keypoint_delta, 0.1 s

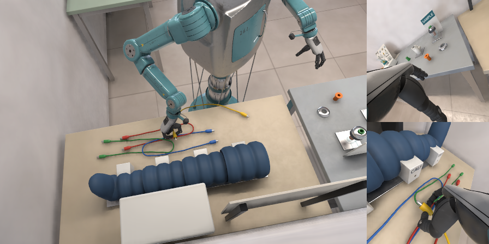R -115 1072 455, 34 93 -12, -91 29 -31, 5, tips 21 32 106, 21 58 109, 6 45 63. L 574 996 821, 0 100 0, -70 0 71, 96, tips 15 12 123, 21 -106 124, 4 -106 125. Base. Camera 1928, -6 90 44, 100 7 0

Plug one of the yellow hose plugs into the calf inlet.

R466513488498500494505498500t500506496i500487492m500500500 L500500500 B500500500
